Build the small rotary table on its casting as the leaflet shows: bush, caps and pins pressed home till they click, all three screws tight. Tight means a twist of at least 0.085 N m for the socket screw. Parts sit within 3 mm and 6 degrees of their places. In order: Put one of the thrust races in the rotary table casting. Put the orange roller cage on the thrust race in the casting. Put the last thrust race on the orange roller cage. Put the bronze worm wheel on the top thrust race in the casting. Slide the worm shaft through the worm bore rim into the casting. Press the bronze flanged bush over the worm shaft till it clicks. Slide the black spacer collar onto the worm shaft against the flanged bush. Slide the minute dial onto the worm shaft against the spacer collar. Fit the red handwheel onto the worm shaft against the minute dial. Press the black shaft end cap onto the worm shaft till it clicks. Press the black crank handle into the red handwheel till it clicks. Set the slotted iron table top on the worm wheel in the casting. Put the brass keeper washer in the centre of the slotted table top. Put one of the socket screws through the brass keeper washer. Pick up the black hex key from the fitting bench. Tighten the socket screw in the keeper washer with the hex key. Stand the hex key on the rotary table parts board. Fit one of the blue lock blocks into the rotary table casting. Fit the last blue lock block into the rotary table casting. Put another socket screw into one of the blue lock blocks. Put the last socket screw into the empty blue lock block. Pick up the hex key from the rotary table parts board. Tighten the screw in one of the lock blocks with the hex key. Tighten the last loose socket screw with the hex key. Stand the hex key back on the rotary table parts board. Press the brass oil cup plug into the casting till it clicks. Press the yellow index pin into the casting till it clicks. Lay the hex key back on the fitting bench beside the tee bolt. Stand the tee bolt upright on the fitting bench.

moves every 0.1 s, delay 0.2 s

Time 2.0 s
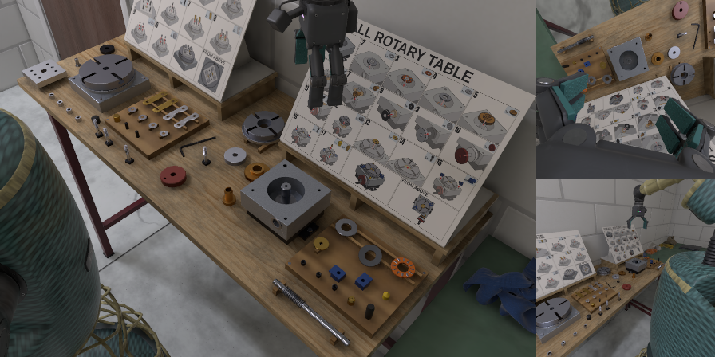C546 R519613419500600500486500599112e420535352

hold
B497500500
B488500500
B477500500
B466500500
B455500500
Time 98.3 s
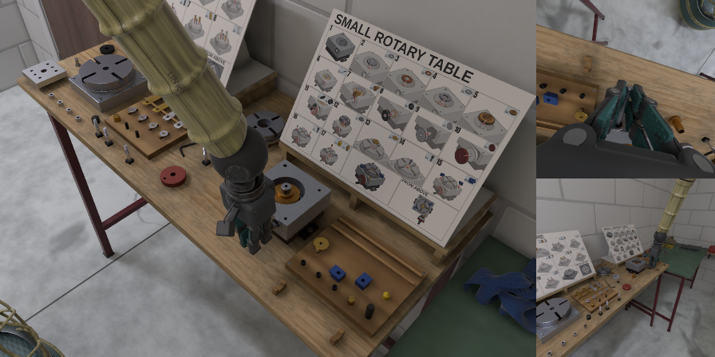C546 R494677389508599509429500571012e430516373

hold
hold
hold
hold
R500498501
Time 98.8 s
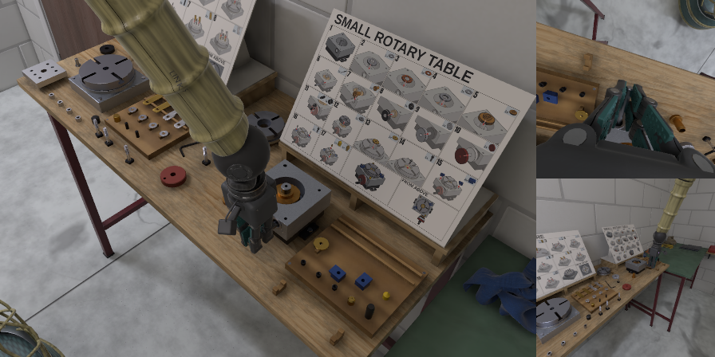C546 R494677390509599509429500571012e430516373

R501498502
R502499502
R501499502
hold
R500499501
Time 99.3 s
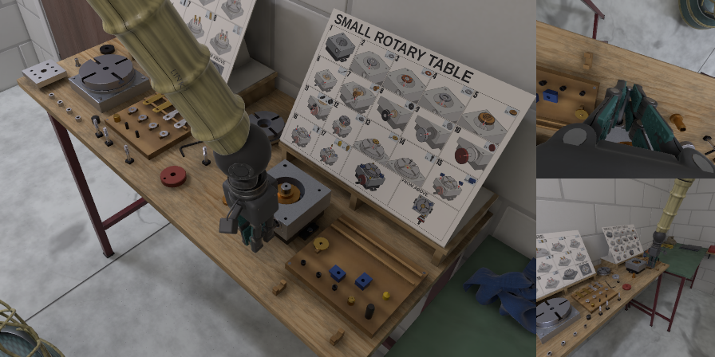C546 R495677390508599509429500571012e430516374

hold
hold
hold
hold
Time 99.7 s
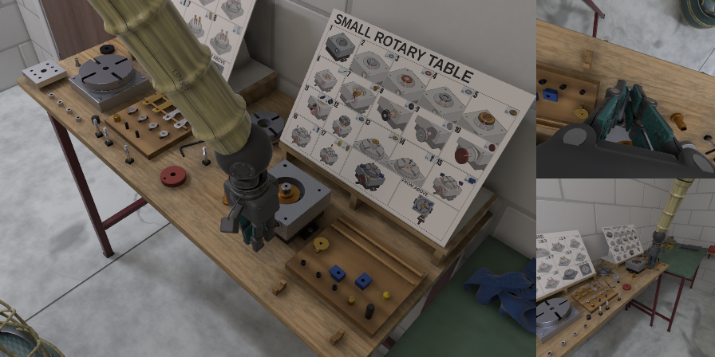C546 R495677391509599509429500571012e430516374

hold
R500499501
R501499502
R501499502
R501498501
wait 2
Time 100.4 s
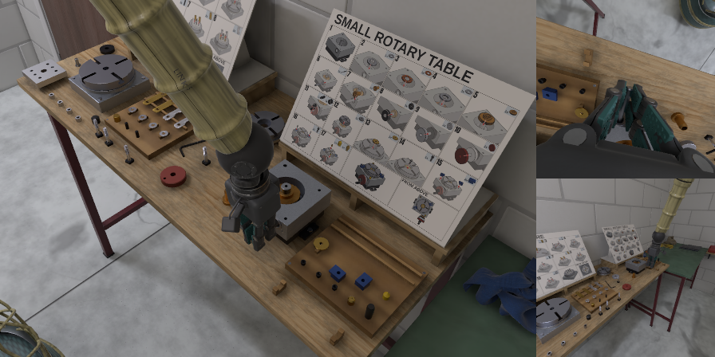C546 R496678391509599509429500571012e431516374

hold
R499499501
R500499501
R501499501
R501499502
hold
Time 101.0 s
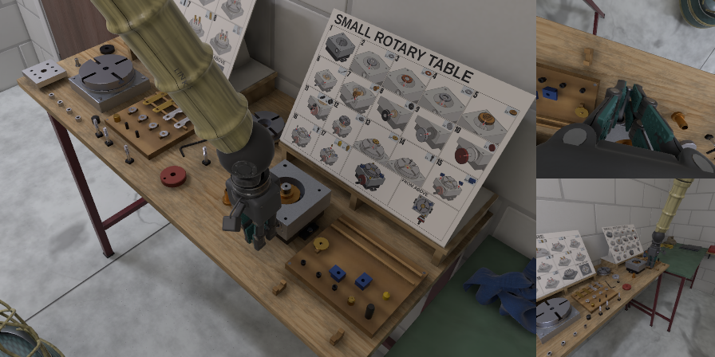C546 R496677391509599509429500571012e431517374

R500498501
hold
hold
hold
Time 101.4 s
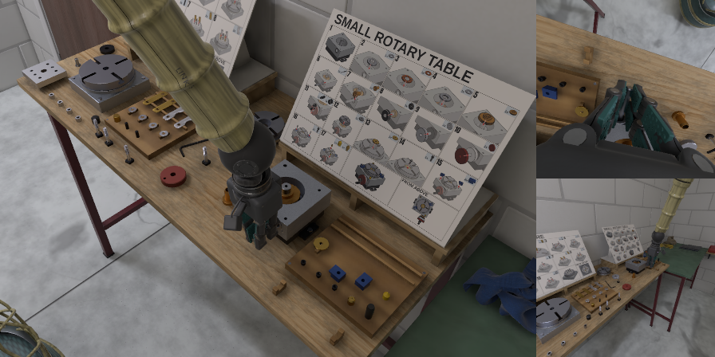C546 R496677392509599509429500571012e431517375

R500499501
hold
R501499502
R502499502
hold
R502499503
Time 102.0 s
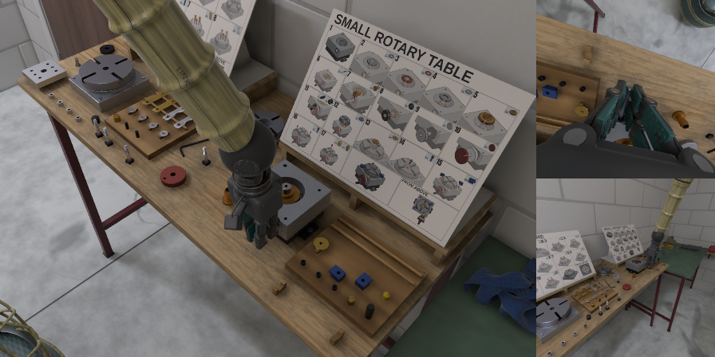C546 R496677392508599509429500571012e431517375

hold
hold
hold
hold
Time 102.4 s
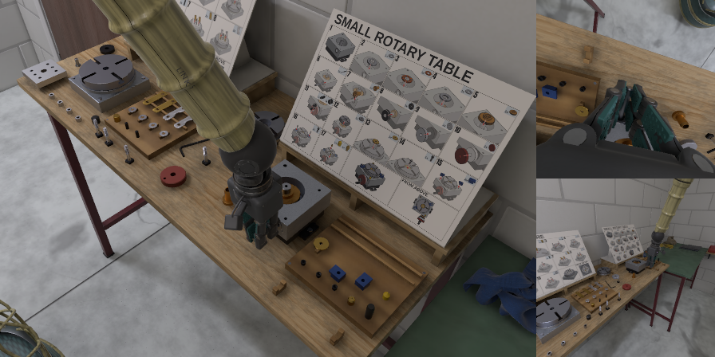C546 R497677392508599509429500571012e431517375

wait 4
R502499502
R501499501
hold
R500499501
R500498500
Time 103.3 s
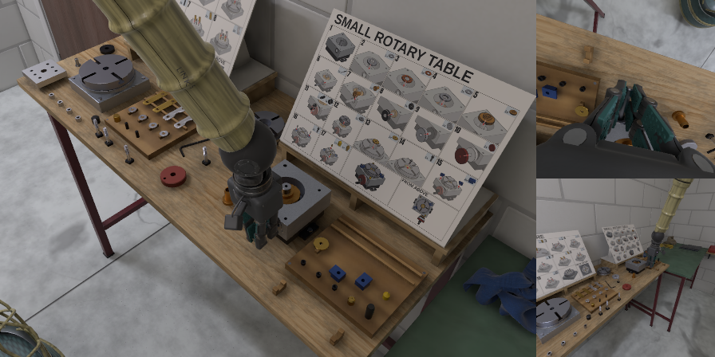C546 R497677392508599509429500571012e431517375

hold
R500499500
hold
R499499500500500499519
hold
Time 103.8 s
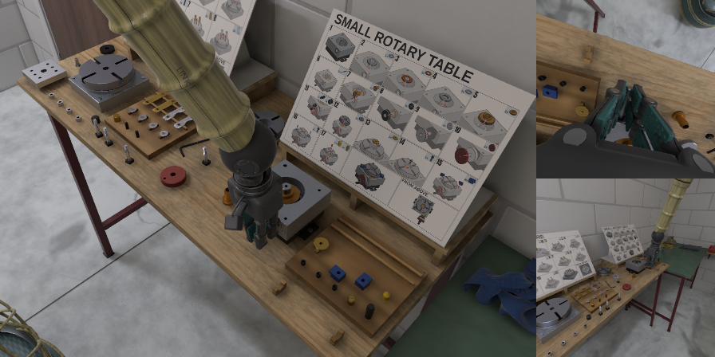C546 R497677392508599509429500571012e431517375

R499499500500501500500
hold
hold
hold
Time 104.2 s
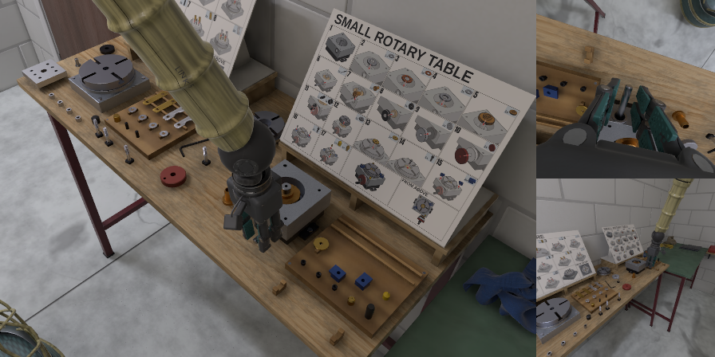C546 R496677392509599509430500571031e431517375

R499500501
hold
R499500502
hold
hold
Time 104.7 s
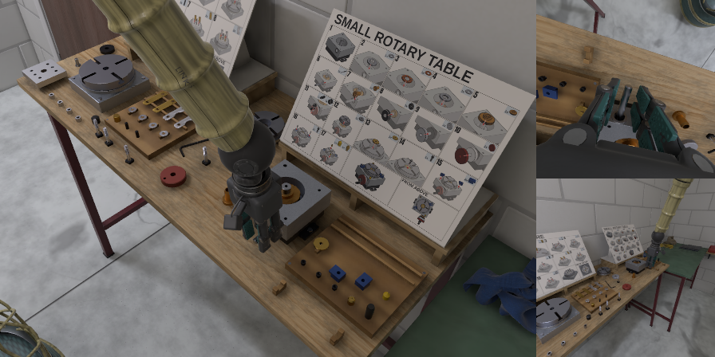C546 R496677392509599509430500571031e431517375

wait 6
R498496499
R497493498
R494487495
R492483493
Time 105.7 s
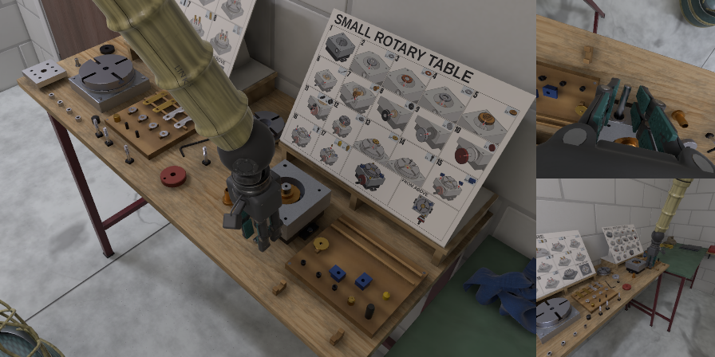C546 R496677392509599509430500571031e430516375

R492480493
R493481493
R494486495
R496492497
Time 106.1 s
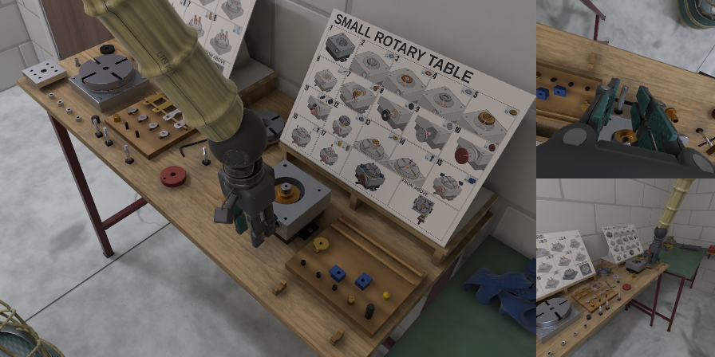C546 R493669389509599509430500571031e425511373

R499496499
hold
R500500499
hold
